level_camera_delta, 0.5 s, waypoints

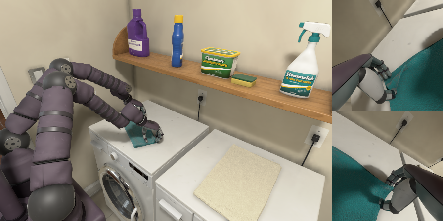R -80 692 882, 0 100 0, 90 0 44, 35, tips 15 17 139, 21 67 140, 4 67 140, -13 67 136, -27 70 121. L -189 692 1115, -1 100 0, -90 -1 -44, 35, tips 15 -17 139, 21 -67 140, 4 -67 140, -12 -67 136, -27 -70 121. Camera 721, 1 49 87, 100 -1 0

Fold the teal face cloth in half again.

R520495510500500500499t500500500i500500500m500500500r500500500l500500500 L520495510500501500499t500500500i500500500m500500500r499501501l500500500
